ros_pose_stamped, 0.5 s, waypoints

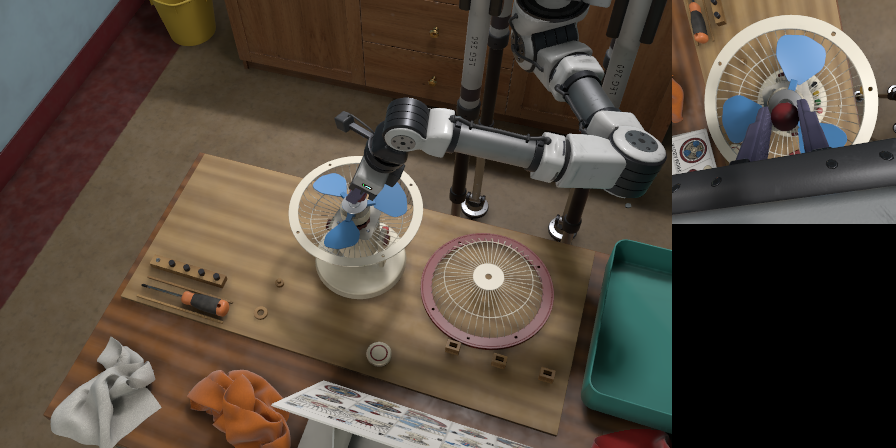R 648 -236 260, 0 -42 -91, -100 -1 0, 30. Base. Camera 1351 94 1297, -49 -27 -83, -37 93 -8
pose: {position: {x: 0.6483, y: -0.2356, z: 0.2604}, orientation: {x: 0.694, y: -0.688, z: 0.151, w: 0.152}}
gripper: {position: 0.0296}
base: {forward: 0.0000, left: 0.0000, turn_left: 0.000}

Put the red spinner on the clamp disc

pose: {position: {x: 0.6503, y: -0.2431, z: 0.2500}, orientation: {x: 0.694, y: -0.686, z: 0.155, w: 0.153}}
gripper: {position: 0.0000}
base: {forward: 0.0000, left: -0.0002, turn_left: 0.000}
